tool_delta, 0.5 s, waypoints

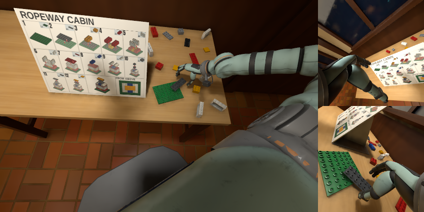R 172 534 392, -18 98 -6, -71 -9 70, 56, tips 13 6 105, 17 75 106, 3 74 106. L -188 95 250, 0 100 0, 49 0 -87, 81, tips 13 10 103, 18 -89 104, 3 -90 105. Base. Head -30 55. Camera 1274, 9 90 41, 99 -10 0

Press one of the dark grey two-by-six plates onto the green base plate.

R499501505500500499488t500507499i500493500m500493499 L500500500500500500500 E501500
